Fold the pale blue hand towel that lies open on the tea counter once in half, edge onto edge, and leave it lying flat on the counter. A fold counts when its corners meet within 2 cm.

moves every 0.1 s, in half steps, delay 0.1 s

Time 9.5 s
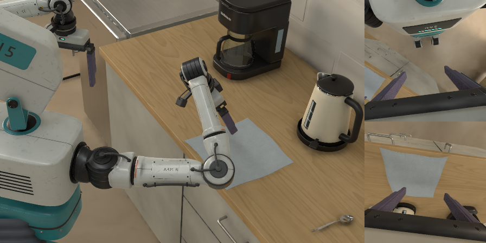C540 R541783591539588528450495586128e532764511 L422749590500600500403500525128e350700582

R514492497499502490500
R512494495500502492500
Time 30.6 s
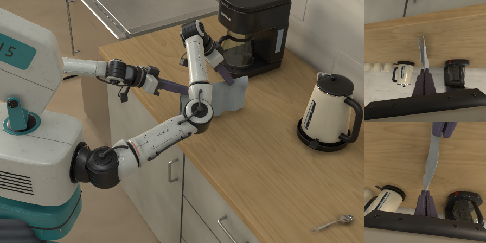C540 R550783639553584515461509592002e518756560 L512781624585546526462519591003e380750609

R485520523 L485522523
R482520529502500500500 L482522529498500500500
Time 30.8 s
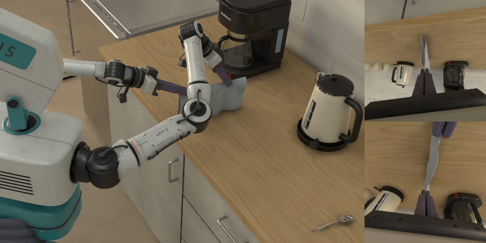C540 R549785641553584514462509592002e517757562 L511783626585546526462520590003e379752611

R478520535504500502500 L478520535498500500500
R476518537504500502500 L476518539
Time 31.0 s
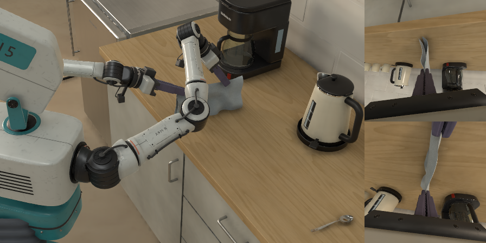C540 R547787644553584515462508592002e516758564 L509786629585546525462520590003e377753612

R476516537504500502500 L476518537
R478514533504500502500 L478514533
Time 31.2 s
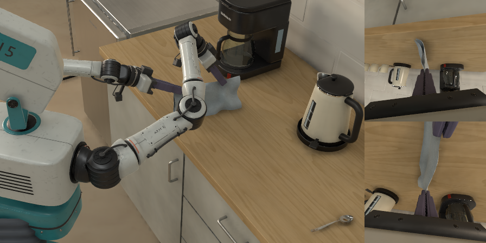C540 R544789649552584516461507592002e514758567 L506788633585546525462521590003e374754614

R482512529 L480512529
R485510523504500500500 L485510521
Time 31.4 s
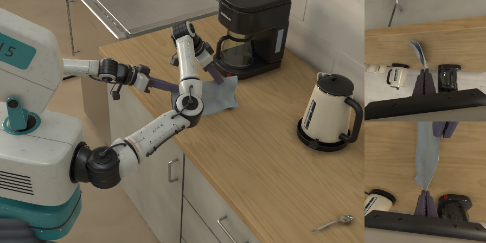C540 R542790652552584517462505592002e511758569 L504789637585546525462521590003e372756615

R487508519 L487508517
L493506510
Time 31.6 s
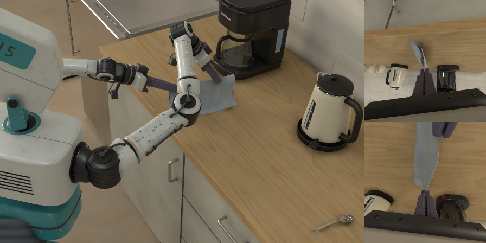C540 R540792654552584518462504592002e510759571 L503790639585546525462521590003e370756616

hold
R500500500
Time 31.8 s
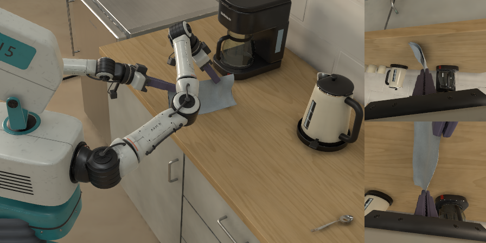C540 R540792655552584518462504592002e509759572 L502791640585546525462521590003e370757617

hold
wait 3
R494502508502500502500 L496502506
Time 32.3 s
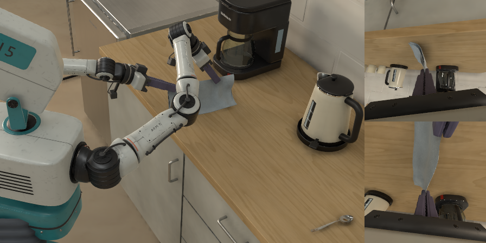C540 R540792655552584518462504592002e509759572 L502791640585546525462521590003e370757617

R487508517504498504500 L491508515
R483512523504498504500 L483514523
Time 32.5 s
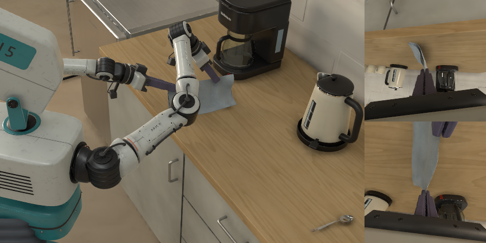C540 R539792656551584519461502592002e509759572 L501791641585546525462521590003e369757617

R482516527506500502500 L482516527
R478518531506500502500 L480518531
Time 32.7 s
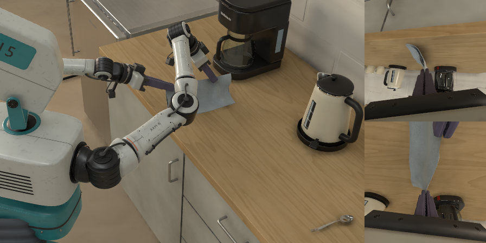C540 R537794659550584521461500592002e508760573 L499793644585546525462521590003e368758618

R476522533506500502500 L476522535
R478524535508500504500 L474524536
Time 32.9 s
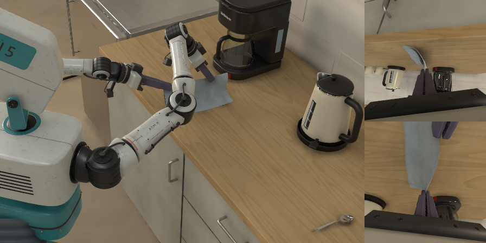C540 R535796662549584523461498592002e506760575 L497795647585546525462521590003e366759618

R476526535508500504500 L476524535
R476526535508500504500 L478526533
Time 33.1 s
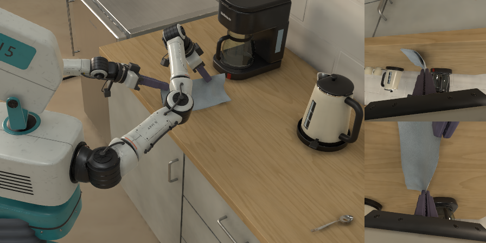C540 R532799666548584525461495592002e504761577 L494798651585546525462521590003e364761620

R474526536506498502500 L478528531502498500500
R476528533506498504500 L476528533504498502500
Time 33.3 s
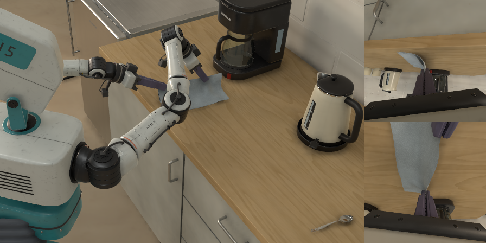C540 R529802670547584527461492592002e502763579 L492800655585546525462521590003e362763620

R478526533508498504500 L476528531
R478524531508498504500 L480524529
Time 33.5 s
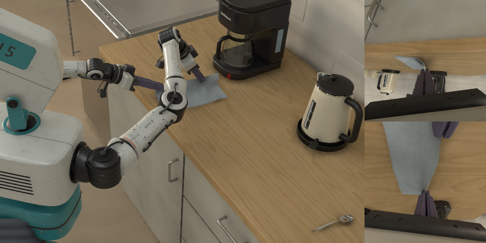C540 R527805674546584529461490591002e500764580 L490804658585546527461519590003e360765621

R481520525508498502500 L483520525502498502500
R485516521506500502500 L487516519
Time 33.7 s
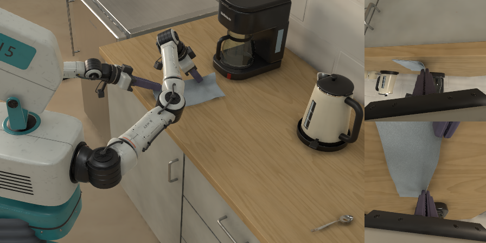C540 R524807677545583532460487591002e498765582 L487806661585546527461519590003e359767621

R491510515504500502500 L489512515
R494506508
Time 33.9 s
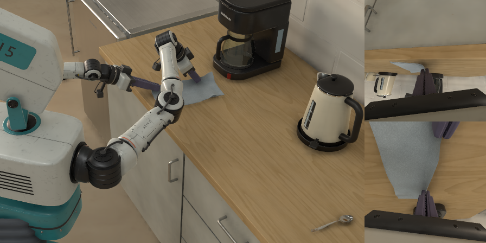C540 R523809679545583533460485591002e497766582 L486808663584546528460518590003e358768622

L498502502
hold
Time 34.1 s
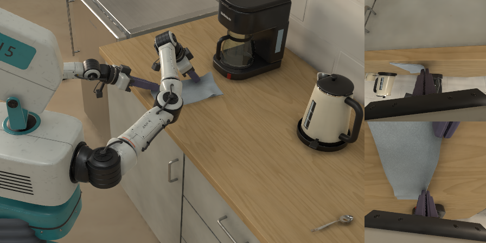C540 R523809680544583534460484590002e496766583 L486808664584546528460518590003e358768622

hold
R498500500500500500530 L498500500500500500529
R496500500
R494498502 L494498502
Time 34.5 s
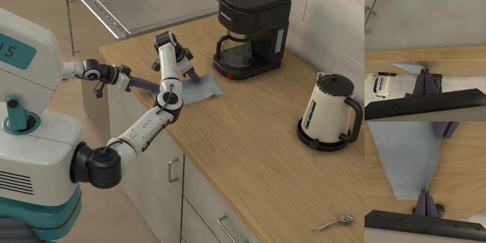C540 R523809680544583534460484590002e496766583 L486808664584546528460518590003e358768622

R494496504500500500535 L494496504500500500534
R492488504 L490488505
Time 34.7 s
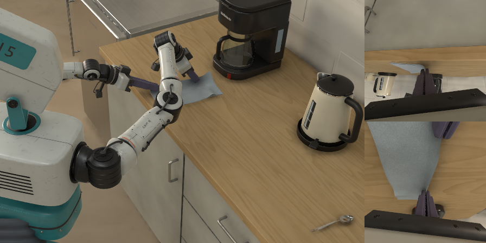C540 R522809680544583534460484590010e496766583 L485808664584546528460518590003e357768622

R488478501500500500514 L488482503500500500527
R480464495 L480472499
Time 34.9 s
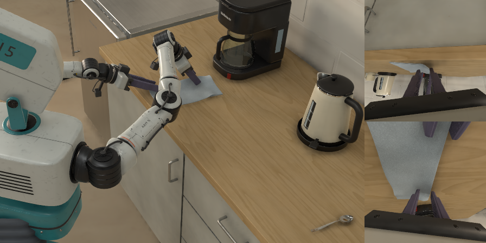C540 R521808680544583534460484590037e495766584 L484807665584546528460518590037e356768622

R469452488500500500511 L472464496500500500510
R457438477 L461458490
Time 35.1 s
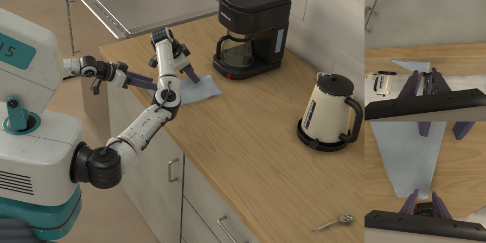C540 R519804680545583534460484590046e495764584 L482804665584546528460518590047e354766623

R450430465500500502503 L455460485500500500504
R447428455e517480485 L453462479
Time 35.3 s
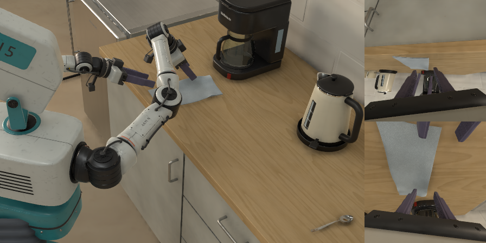C540 R515798678545583534460484590057e495761583 L478800664584546528460518590057e349763623

R447430451e511480489 L453466477
R451436451 L457472477
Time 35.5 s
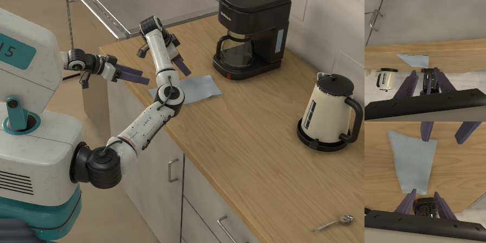C540 R509790673544583535460484590059e498759581 L473796662584546529460518590061e343760624

R455442455 L461478476500502500500
R466456462 L471482480
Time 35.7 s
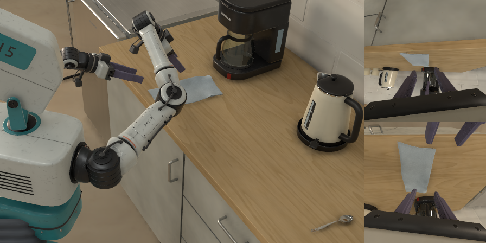C540 R503783668544583535460483590059e499757580 L468792659584546529460518590061e338758624

R474468471e503468490 L479488485
R487484485e502476494 L490494493
